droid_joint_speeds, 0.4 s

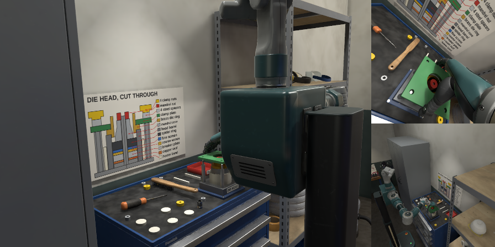R joints 99 90 -110 126 54 -51 48, 463 -326 143, 5 -2 -100, 100 1 5, 96, tips 17 -25 117, 22 118 117, 5 117 119, -12 117 117, -28 111 98. Torso joints 848. Base. Camera -296 634 496, 69 -70 -16, -72 -70 -4

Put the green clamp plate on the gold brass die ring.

[-0.10, -0.01, -0.06, -0.03, -0.18, 0.13, 0.10, 0.00, 0.000, 0.000, 0.000, -0.001, -0.003, 0.000, 0.000, 0.000, 0.000, -0.001, 0.004, -0.002, 0.000, 0.000, 0.000, -0.001, 0.000, 0.000, 0.000]
